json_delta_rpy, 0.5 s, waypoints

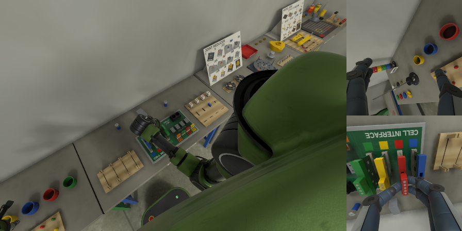R 472 -169 126, 18 10 -98, -4 99 9, 6, tips 0 -11 145, 12 12 147, -12 12 147. L 473 511 248, 63 47 -62, -50 -37 -78, 126, tips 0 75 145, 12 -74 147, -12 -74 147. Base. Head -37 57. Camera 88 -41 927, 43 -33 -84, -60 -80 0

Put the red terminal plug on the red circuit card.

{"right": {"position": {"x": -1.1, "y": -1.4, "z": -6.0}, "grip": 0.00, "thumb": {"thumb_x": 0.0, "thumb_y": 22.0, "thumb_z": -11.0}, "index": {"index_x": 0.0, "index_y": -20.0, "index_z": -10.0}, "middle": {"middle_x": 0.0, "middle_y": -20.0, "middle_z": -10.1}}, "left": {"position": {"x": 0.1, "y": -0.1, "z": 0.0}, "rotation": {"roll": 0.1, "pitch": 0.0, "yaw": 0.0}}, "head": {"pan": 0.1, "tilt": 0.0}}
